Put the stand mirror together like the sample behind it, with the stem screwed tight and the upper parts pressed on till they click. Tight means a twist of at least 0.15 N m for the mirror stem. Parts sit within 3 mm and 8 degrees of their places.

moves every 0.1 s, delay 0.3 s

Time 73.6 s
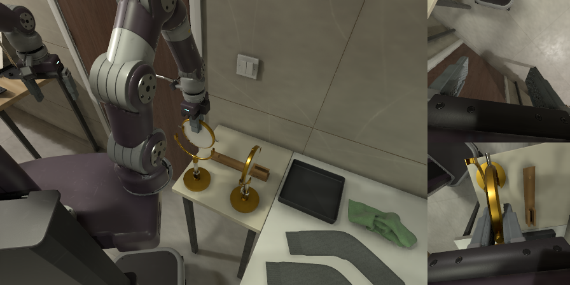C548 R488653406503600498547500588018e471538373 L382621405500600499400500491094e367531347

R491502482
R493505486500501501500e501499501 Le500501500
R496508493e502499502 Le500497502
R499511498e504505510 Le500497502
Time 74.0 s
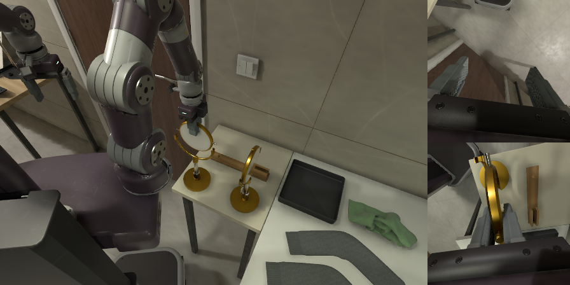C548 R485654402503600499547499588018e470537371 L382621405500600499400500491094e367531347

R500512500e505507512
R499510499e504507510
R499505499e502504505
Re502504504
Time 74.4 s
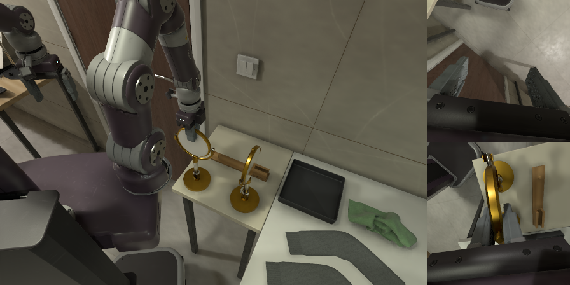C548 R484658399502600499548500588018e471538373 L382621405500600499400500491094e367531347

hold
hold
R500500499
R500497499
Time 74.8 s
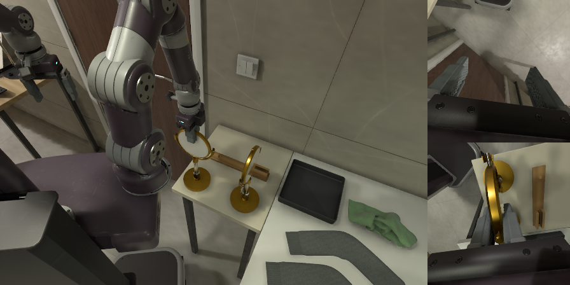C548 R484659399503600499548499588018e472539375 L382621405500600499400500491094e367531347

hold
hold
hold
R499497499500500500532
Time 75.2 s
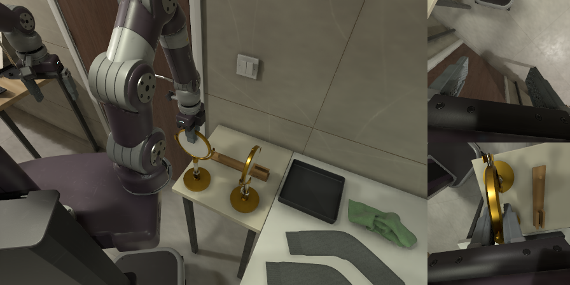C548 R484659399503600499548500588018e471539374 L382621405500600499400500491094e367531347

hold
hold
hold
R500498499
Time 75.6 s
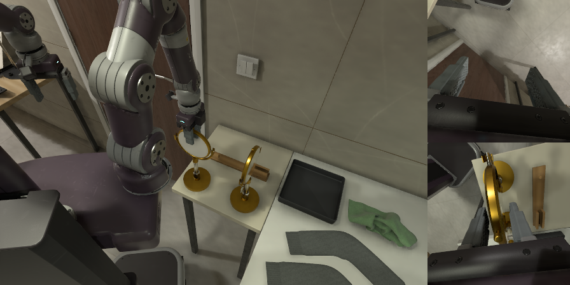C548 R484659399503600499548500588049e471539374 L382621405500600499400500491094e367531347

R498489499
R495478499
R486469498
R476467497501500501500
R466472496
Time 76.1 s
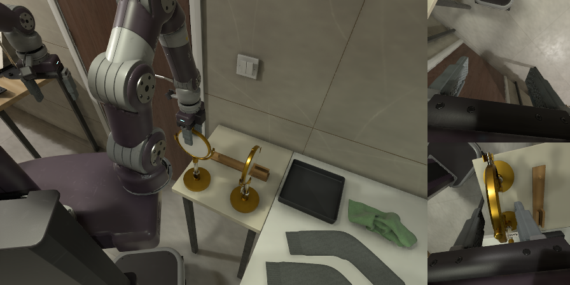C548 R484657399502600499548500588050e471537372 L382621405500600499400500491094e367531347

R460478495
R458483495
R459486496500500502500
R469496496
